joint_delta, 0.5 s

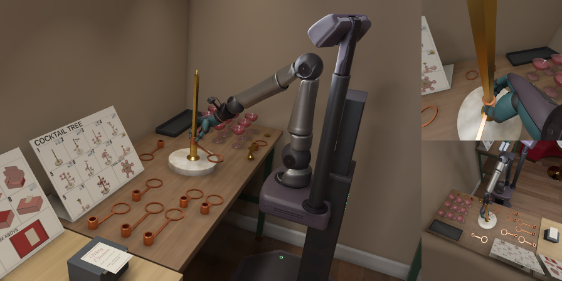R joints 13 1 3 125 54 15 -13, 503 4 129, 27 51 -82, 84 -54 -6, 23, tips 15 26 124, 24 64 125, 6 65 125, -10 43 56, -22 41 51. Torso joints 499. Base. Camera -152 1326 775, 37 -84 -41, -90 -42 6

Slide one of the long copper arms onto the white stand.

R501502500501507499493510t500494500i500506500m500506500r500499500l500500500 B500500500
